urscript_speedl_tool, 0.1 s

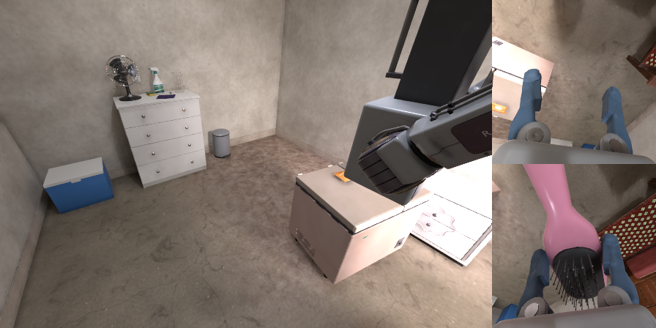R 525 384 95, 0 100 0, 11 0 -99, 61. L 798 255 259, 0 100 0, -81 0 -59, 72. Base. Camera 1457, 0 51 86, 100 0 0

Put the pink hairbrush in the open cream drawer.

speedl(in_tool([0.000, 0.000, 0.000, 0.00, 0.00, 0.00]), a=5) # right
rq_move(96) # right
speedl(in_tool([0.000, 0.000, 0.000, 0.00, 0.00, 0.00]), a=5) # left
rq_move(0) # left
set_base([0.049, 0.000, 0.00])
